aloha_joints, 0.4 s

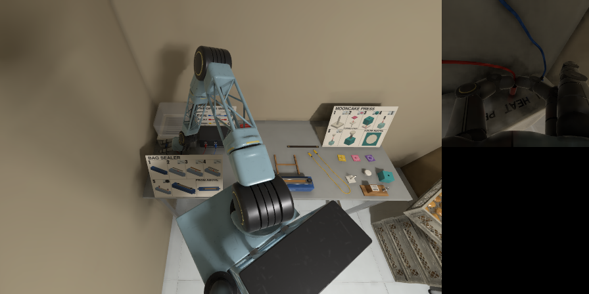R joints 16 72 20 108 -10 -21 -66, 728 90 38, 43 28 -86, 36 82 45, 0, tips 0 -14 157, 30 102 174, 0 9 159, -30 98 175. Torso joints 809. Base. Head -32 57. Camera -1 167 1096, 46 -28 -84, -52 -85 0
[0.286, 1.263, 0.341, 1.880, -0.175, -0.371, -1.156, 0.00, 0.000, -0.014, 0.157, 0.030, 0.102, 0.174, 0.000, 0.009, 0.159, -0.030, 0.098, 0.175, 0.809, 0.000, 0.000, 0.000, -0.551, 1.000]

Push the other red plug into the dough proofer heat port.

[0.290, 1.264, 0.343, 1.865, -0.181, -0.358, -1.156, 0.00, 0.000, -0.001, 0.150, 0.030, 0.108, 0.170, 0.000, -0.012, 0.146, -0.030, 0.095, 0.176, 0.809, 0.000, 0.000, 0.000, -0.551, 1.000]
